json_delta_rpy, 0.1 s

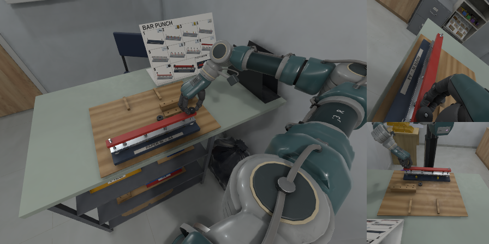R 374 -416 908, 0 0 -100, 48 88 0, 21, tips 15 29 124, 24 65 125, 7 66 125, -10 41 57, -22 41 51. Base. Camera 103 -63 1349, 43 -48 -76, -75 -67 0

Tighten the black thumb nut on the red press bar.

{"arm": {"grip": 0.28, "thumb": {"thumb_x": 0.0, "thumb_y": -2.0, "thumb_z": 0.2}, "index": {"index_x": -0.3, "index_y": 2.3, "index_z": 0.2}, "middle": {"middle_x": 0.1, "middle_y": 2.3, "middle_z": 0.4}, "little": {"little_x": -0.2, "little_y": -0.9, "little_z": -0.3}}}
